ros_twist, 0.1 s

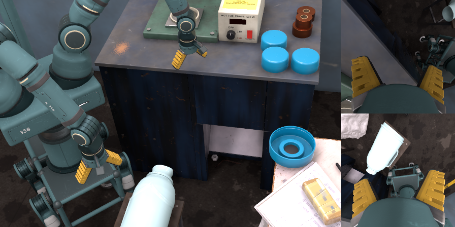R 505 26 876, 0 0 -100, 0 -100 0, 87. L 187 561 847, 0 0 -100, 0 -100 0, 87. Camera 1429 -133 1997, -64 30 -71, 51 85 -10

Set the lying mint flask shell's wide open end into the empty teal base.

right_twist: {linear: {x: 0.000, y: -0.001, z: 0.000}, angular: {x: 0.00, y: 0.00, z: 0.00}}
right_gripper: {position: 0.087}
left_twist: {linear: {x: 0.002, y: 0.000, z: 0.001}, angular: {x: 0.00, y: 0.00, z: 0.00}}
left_gripper: {position: 0.047}
